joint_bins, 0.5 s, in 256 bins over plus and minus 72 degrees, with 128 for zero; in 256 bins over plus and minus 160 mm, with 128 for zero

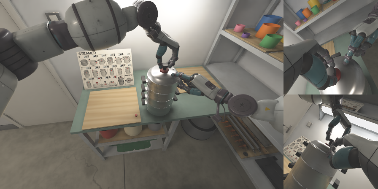R joints 71 90 -78 133 -61 -21 134, 587 -279 270, 63 37 -69, 60 34 73, 0, tips 44 96 117, 40 136 150, 7 50 81. L joints 111 18 -83 92 93 -60 -4, 677 -203 358, 0 0 -100, -21 98 0, 26, tips 23 -34 153, 34 -80 154, 8 -82 154. Torso joints 496. Base. Head -8 47. Camera 182 -10 683, 68 -10 -73, -14 -99 0

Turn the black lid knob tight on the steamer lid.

128 128 128 128 128 128 128 0 128 128 128 129 128 128 128 128 128 122 110 139 93 162 84 33 24 127 129 129 128 128 128 128 128 128 127 128 128 128 128 128
